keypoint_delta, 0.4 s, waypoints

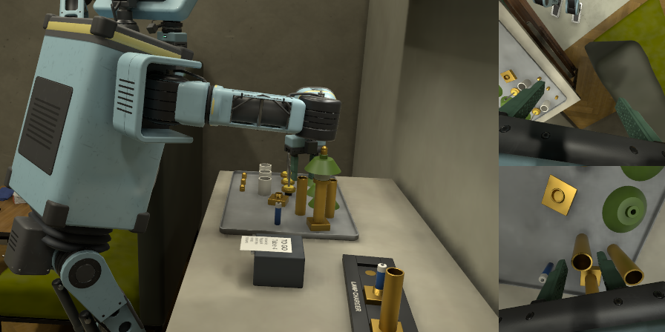R 175 437 1421, 0 100 0, 92 0 39, 47. L -246 170 1667, 0 100 0, -64 0 77, 110. Base. Camera 1382, 1 28 96, 100 -4 0

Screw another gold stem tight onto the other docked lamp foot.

R500518500 L500500500 B500500500
